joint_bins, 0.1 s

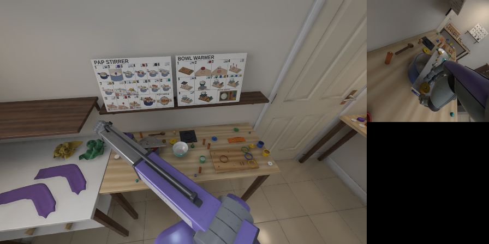R joints -25 83 294 -29 -107 127, 733 209 111, -1 0 -100, -26 -97 1, 32, tips 15 24 122, 24 71 123, 6 70 123, -8 29 69, -17 31 60. Torso joints 708. Base. Camera 31 137 892, 66 -31 -69, -43 -90 0

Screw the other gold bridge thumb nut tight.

127 128 121 123 137 113 85 128 128 128 128 128 128 129 127 128 128 128 129 128 128 129 128 128 128 128
